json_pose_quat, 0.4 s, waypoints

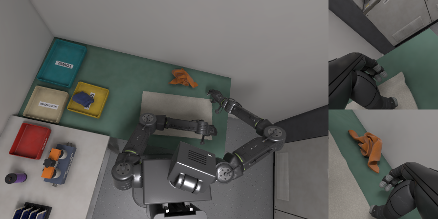R 536 -331 58, 19 12 -97, 90 37 22, 36, tips 13 17 104, 17 64 105, 3 66 105, -11 66 102, -23 68 91. L 283 -286 66, -1 0 -100, -4 100 0, 39, tips 13 -14 105, 18 -65 105, 3 -66 105, -10 -66 102, -23 -67 92. Base. Camera 95 131 1213, 30 -12 -95, -4 -99 11
{"right": {"position": [0.536, -0.331, 0.058], "rotation": [0.046, 0.550, 0.828, 0.103], "gripper": 0.036, "thumb": [0.013, 0.017, 0.104], "index": [0.017, 0.064, 0.105], "middle": [0.003, 0.066, 0.105], "ring": [-0.011, 0.066, 0.102], "little": [-0.023, 0.068, 0.091]}, "left": {"position": [0.283, -0.286, 0.066], "rotation": [0.003, 0.021, -1.000, 0.000], "gripper": 0.039, "thumb": [0.013, -0.014, 0.105], "index": [0.018, -0.065, 0.105], "middle": [0.003, -0.066, 0.105], "ring": [-0.010, -0.066, 0.102], "little": [-0.023, -0.067, 0.092]}, "base": [0.000, 0.000, 0.000]}

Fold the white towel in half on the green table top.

{"right": {"position": [0.537, -0.332, 0.052], "rotation": [0.029, 0.495, 0.868, 0.002], "gripper": 0.040, "thumb": [0.012, 0.013, 0.104], "index": [0.017, 0.065, 0.105], "middle": [0.003, 0.065, 0.105]}, "left": {"position": [0.281, -0.290, 0.057], "rotation": [0.002, -0.001, -1.000, 0.001], "thumb": [0.013, -0.013, 0.105], "ring": [-0.010, -0.067, 0.102]}}
